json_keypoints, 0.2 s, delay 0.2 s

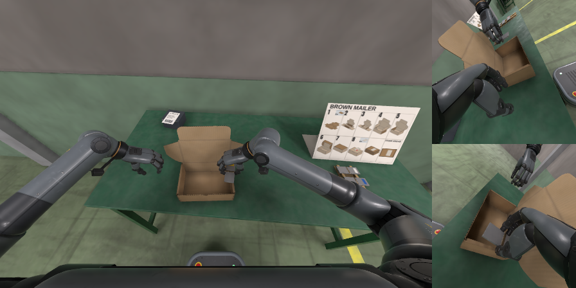R 444 -62 130, 0 -1 -100, 19 98 -1, 34, tips 17 23 124, 26 73 125, 6 74 124, -14 43 56. L 439 270 144, 0 0 -100, -28 96 0, 40, tips 16 -18 124, 26 -75 125, 6 -75 124, -15 -75 121. Base. Head 0 49. Camera 129 0 669, 66 0 -75, 0 -100 0
{"right": {"points": [444.4, -61.2, 249.9, 438.6, -88.7, 130.1, 449.1, -35.5, 129.7], "thumb": [16.5, 22.8, 123.5], "index": [25.9, 73.0, 124.8], "middle": [5.6, 74.0, 124.4], "ring": [-13.5, 42.7, 56.2]}, "left": {"points": [439.7, 269.4, 264.3, 430.9, 298.5, 144.3, 447.7, 240.5, 144.2], "thumb": [16.5, -18.1, 123.6], "index": [26.1, -74.9, 125.1], "middle": [5.6, -75.1, 124.5], "ring": [-15.1, -75.3, 121.0]}, "base": [0.0, 0.0, 0.000], "head": [-0.002, 0.852]}

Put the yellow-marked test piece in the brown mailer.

{"right": {"points": [450.7, 31.0, 247.6, 450.4, 11.4, 127.5, 449.7, 51.0, 127.6], "thumb": [19.5, 45.8, 117.5], "index": [25.0, 58.7, 121.8], "middle": [5.6, 64.0, 121.7], "ring": [-13.4, 42.7, 56.1]}, "left": {"points": [439.4, 269.6, 264.3, 430.6, 298.7, 144.3, 447.5, 240.4, 144.3], "thumb": [16.6, -18.2, 123.6], "index": [26.1, -74.8, 125.1], "middle": [5.6, -75.7, 125.1], "ring": [-15.4, -74.6, 121.2]}, "head": [-0.005, 0.854]}
